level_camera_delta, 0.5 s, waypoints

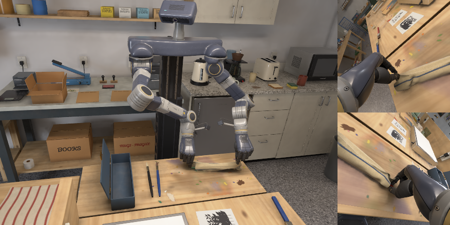R 141 758 972, 0 100 0, 2 0 -100, 0, tips 15 37 124, 16 57 126, 7 44 65, -10 41 57, -21 41 52. L 372 707 940, 0 100 0, -11 0 99, 0, tips 14 -39 125, 17 -52 126, 6 -45 63, -10 -43 56, -22 -42 51. Base. Camera 777, 2 44 90, 100 -5 0

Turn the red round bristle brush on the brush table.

R439493492500502500500t501510497i502490496m500500499r499501499l500501499 L500500500501500500500t503485495i502514495m500500501r500500500l501501501 B500500500
